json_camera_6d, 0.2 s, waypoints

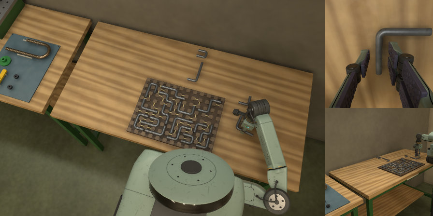R 404 98 1338, 3 39 92, 47 -82 33, 30. Base. Camera 1332, -3 -39 -92
{"arm": {"position": [0.404, 0.098, 1.338], "rotation": [-0.883, -0.418, 0.212, 0.468, -0.819, 0.332], "gripper": 0.030}, "base": [0.000, 0.000, 0.000]}

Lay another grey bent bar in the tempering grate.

{"arm": {"position": [0.405, 0.102, 1.347], "rotation": [-0.883, -0.419, 0.212, 0.468, -0.819, 0.332], "gripper": 0.030}, "base": [0.000, 0.000, 0.000]}
